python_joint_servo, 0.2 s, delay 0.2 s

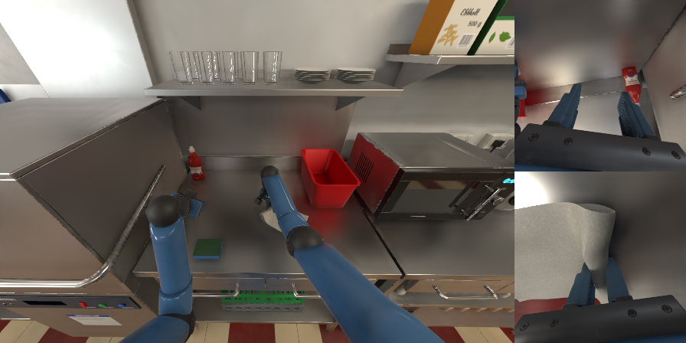R joints -15 58 42 -6 -97 45, 718 -67 17, 7 -10 -99, 51 86 -5, 21. L joints 2 23 137 0 -110 -21, 570 230 207, 77 2 -64, 21 94 28, 56. Torso joints 620. Camera 118 1 664, 82 1 -58, 1 -100 0
right.servo_j([-0.265, 1.010, 0.727, -0.111, -1.695, 0.786])
right.gripper.move(0.021)
left.servo_j([0.030, 0.400, 2.390, 0.001, -1.914, -0.375])
left.gripper.move(0.056)
torso.move(0.620)

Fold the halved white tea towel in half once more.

right.servo_j([-0.262, 1.004, 0.767, -0.112, -1.729, 0.779])
right.gripper.move(0.011)
left.servo_j([0.028, 0.401, 2.390, 0.000, -1.915, -0.375])
